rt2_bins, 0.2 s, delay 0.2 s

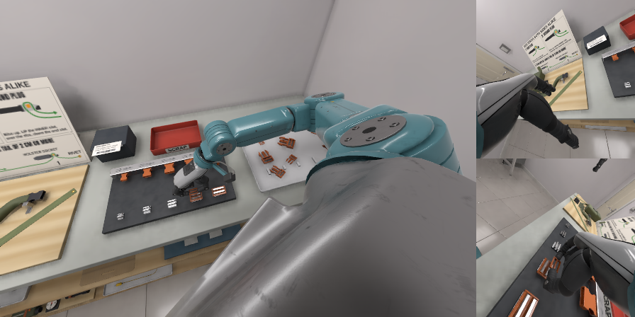R 380 -153 41, 0 0 -100, 53 85 0, 12, tips 18 28 107, 18 65 108, 6 45 64. L 462 226 227, 0 0 -100, -100 0 0, 96, tips 15 12 123, 21 -106 124, 4 -106 125. Base. Head -49 52. Camera 110 -57 530, 41 -47 -78, -75 -66 0

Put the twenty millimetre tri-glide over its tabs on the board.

0 143 154 128 128 128 128 255 128 128 128 128 128 128 128 128 128 128 128 128 128 128 128 0 128 128 128 128 128 128 128 128 128 128 128 128 128 128
